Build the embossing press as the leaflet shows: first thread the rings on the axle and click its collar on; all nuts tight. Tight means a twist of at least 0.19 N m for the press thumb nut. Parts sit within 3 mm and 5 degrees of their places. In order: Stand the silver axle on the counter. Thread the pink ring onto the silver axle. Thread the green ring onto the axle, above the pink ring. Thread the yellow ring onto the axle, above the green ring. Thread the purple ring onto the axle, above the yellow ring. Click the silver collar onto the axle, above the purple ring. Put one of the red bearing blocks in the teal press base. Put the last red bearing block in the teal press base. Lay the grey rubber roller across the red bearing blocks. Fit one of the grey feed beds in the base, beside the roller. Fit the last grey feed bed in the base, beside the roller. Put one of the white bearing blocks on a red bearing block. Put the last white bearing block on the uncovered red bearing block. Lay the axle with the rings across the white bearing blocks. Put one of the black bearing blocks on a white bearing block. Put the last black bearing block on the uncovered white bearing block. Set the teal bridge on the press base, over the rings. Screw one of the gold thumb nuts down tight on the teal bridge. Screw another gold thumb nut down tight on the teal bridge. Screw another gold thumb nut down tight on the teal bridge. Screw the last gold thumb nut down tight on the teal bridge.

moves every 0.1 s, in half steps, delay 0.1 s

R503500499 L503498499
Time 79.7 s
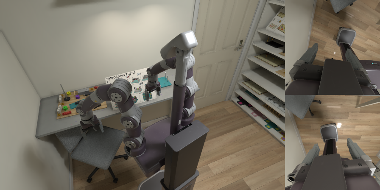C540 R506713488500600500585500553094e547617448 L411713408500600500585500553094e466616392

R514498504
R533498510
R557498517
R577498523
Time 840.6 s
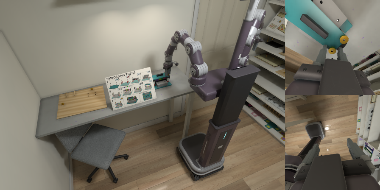C540 R733693613500600500594500534094e695601567 L548746611500600500559500581038e565632574

hold
hold
hold
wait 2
L501498498502500501497
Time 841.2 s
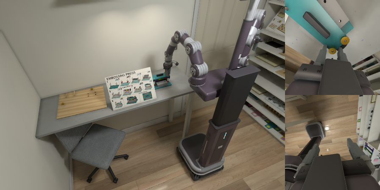C540 R733693613500600500594500534094e695601567 L548746611500600500558500581038e565632574

hold
L501498498500500500497
hold
L499500497500500500497
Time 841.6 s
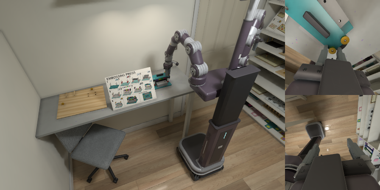C540 R733693613500600500594500534094e695601567 L548746611500600500558500581032e566632574

hold
L499498496500500500497
hold
L501498498500500500497
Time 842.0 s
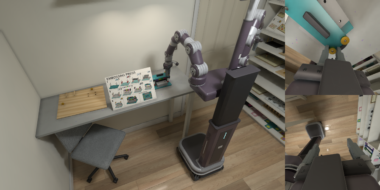C540 R733693613500600500594500534094e695601567 L548746611500600500558500581026e565632574

hold
L501498498500500500497
hold
L499498497500500500497
L499498497500500500497
L499498497500500500497
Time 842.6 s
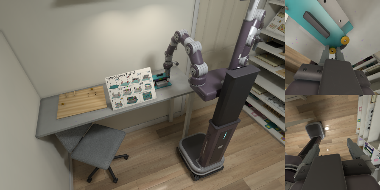C540 R733693613500600500594500534094e695601567 L548746611500600500558500581023e565632574

hold
hold
L501498498500500500497
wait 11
L499498497500510500500
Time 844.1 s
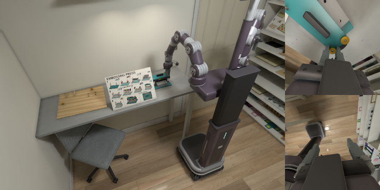C540 R733693613500600500594500534094e695601567 L548746611500600500558500581023e566632574

L499498497500540500500
L499498497500566500500
L501498498500576500500
L501498498500578500500
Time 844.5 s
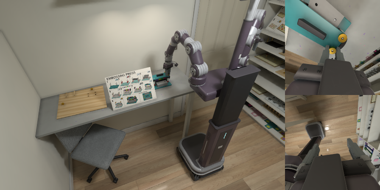C540 R733693613500600500594500534094e695601567 L548746611500600500583500556023e565632574

L501498498500578500500
L501498498500578500500
L499498497500578500500
L499498497500578500500
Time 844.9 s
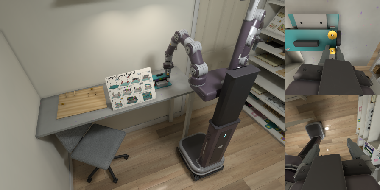C540 R733693613500600500594500534094e695601567 L548746611500600500600500500023e565632574

L499498497500578500500
L501498498500578500500
L501498498500578500500
L501498498500578500500
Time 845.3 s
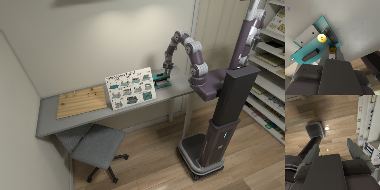C540 R733693613500600500594500534094e695601567 L548746611500600500582500443023e566632574

L501498498500576500500
L501498498500576500500
L501498498500578500500
L501498498500578500500
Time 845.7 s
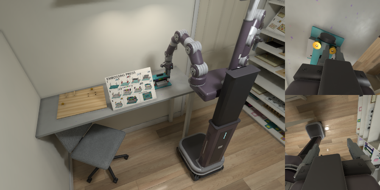C540 R733693613501600500594500534094e695601567 L548746611500600500537500407023e565632574

L501498498500578500500
L501498498500578500500
L501498498500578500500
L501498498500578500500
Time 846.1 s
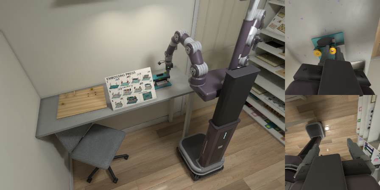C540 R733693613501600500594500534094e695601567 L548746611500600500477500403023e566632574

L501498498500568500500
L501498498500538500500
hold
hold
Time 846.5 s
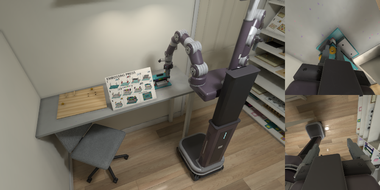C540 R733693613501600500594500534094e695601567 L548746611500600500442500419023e566632574

L501498498500500500515
hold
hold
L499498496
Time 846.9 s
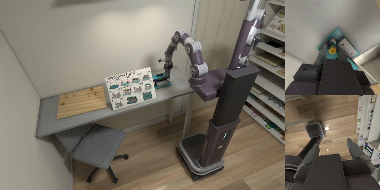C540 R733693613500600500594500534094e695601567 L548746611500600500442500419038e566632574

hold
hold
hold
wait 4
L501500498500500500497
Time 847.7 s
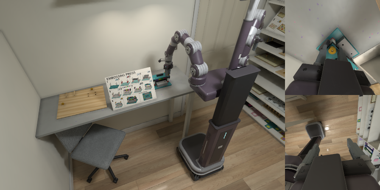C540 R733693613500600500594500534094e695601567 L548746611500600500442500419038e566632574

hold
L499498497502500501497
hold
L501498498500500500497
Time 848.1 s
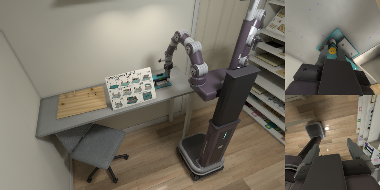C540 R733693613500600500594500534094e695601567 L548746611500600500442500419032e566632574

L501498498
L499498497500500500497
hold
L501498498500500500497
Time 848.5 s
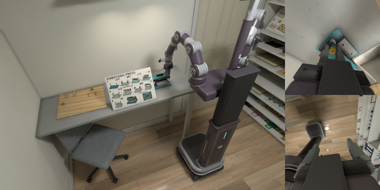C540 R733693613500600500594500534094e695601567 L548746611500600500442500419026e566632574

hold
L501498496500500500497
hold
L501498496501500498497
L501498496500500500497
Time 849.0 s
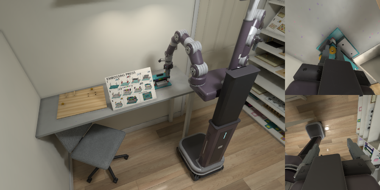C540 R733693613501600500594500534094e695601567 L548746611500600500442500419023e566632574

hold
hold
L499498497501500498497
hold
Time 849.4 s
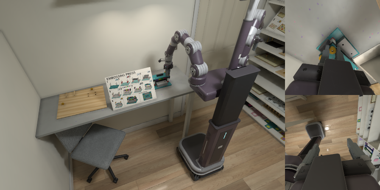C540 R733693613501600500594500534094e695601567 L548746611500600500442500419023e565632574

hold
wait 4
L501498498500500500497
hold
hold
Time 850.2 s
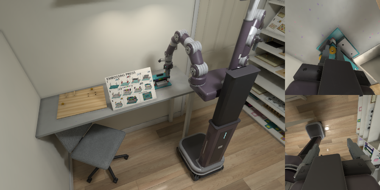C540 R733693613501600500594500534094e695601567 L548746611500600500442500419023e565632574

hold
hold
hold
L501498498500500500513
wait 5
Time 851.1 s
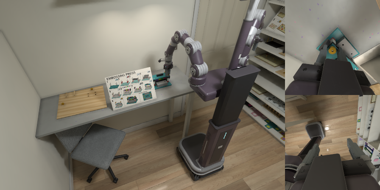C540 R733693613500600500594500534094e695601567 L548746611500600500442500419036e565632574

hold
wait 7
L499498497500492500500
L499498497500470500500
L499500497500448500500
